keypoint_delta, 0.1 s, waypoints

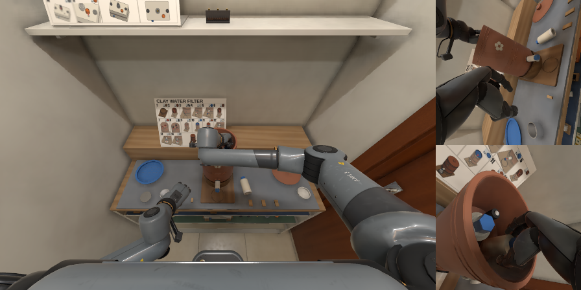R 40 567 438, 33 94 -9, 28 0 96, 52, tips 17 11 124, 27 80 125, 6 80 125, -13 42 60. L -164 624 238, -30 89 34, -58 11 -81, 20, tips 17 -21 124, 26 -72 125, 6 -44 74, -13 -40 66. Base. Head 0 50. Camera 876, 0 77 64, 100 0 0

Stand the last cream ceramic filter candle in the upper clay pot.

R499500500504500504502499496t500502500i500501500m500501500r500499505 L499499501498501495503500502t500501500i500499500m500500500r500499499 B500500500 E501500
